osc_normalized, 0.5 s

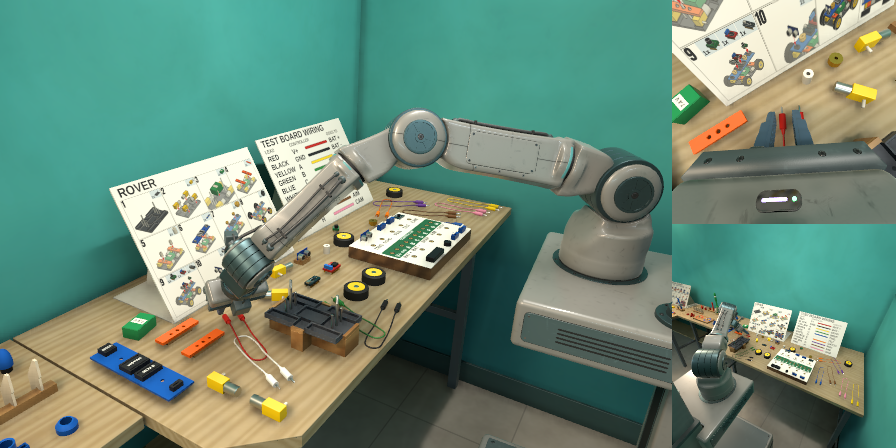R 706 318 39, 55 -38 -74, -55 -84 2, 23. Base. Camera 75 1042 609, 44 -82 -38, -88 -48 2

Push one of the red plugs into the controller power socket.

[0.002, 0.003, -0.030, 0.006, -0.001, 0.003, 0.59, 0.000, 0.000, 0.000]
